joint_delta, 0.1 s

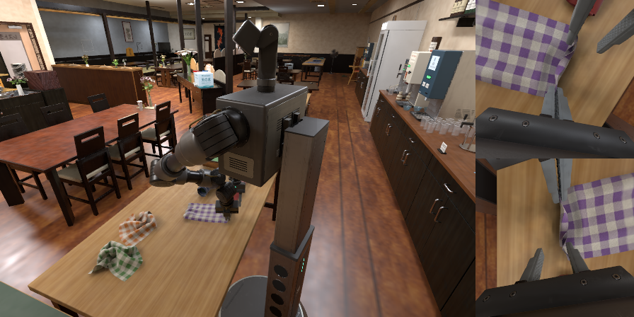R joints 58 25 -117 113 -48 -32 45, 258 -115 35, -14 22 -97, 86 51 0, 44. L joints 55 -1 -126 107 -49 -56 128, 232 -13 24, 15 -25 -96, -85 -53 0, 4. Torso joints 909. Base. Camera -329 749 841, 49 -75 -45, -83 -55 0

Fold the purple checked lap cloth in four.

R493501500488508501486500 L500500500500500500500501 B500500500
